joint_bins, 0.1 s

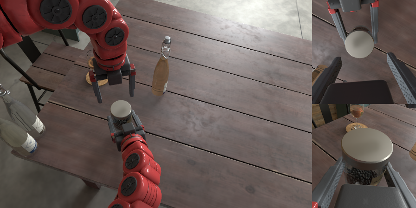R joints 28 1 0 27 55 -26 -60, 609 -158 114, 72 53 -46, 59 -80 0, 65. L joints -1 32 -21 0 4 -32 -104, 614 -145 221, -1 -1 -100, -55 83 0, 80. Torso joints 730. Camera 311 -308 713, 54 8 -84, 28 -96 9

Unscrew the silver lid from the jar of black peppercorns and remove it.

128 128 128 128 128 128 128 177 128 128 128 128 128 128 128 255 128
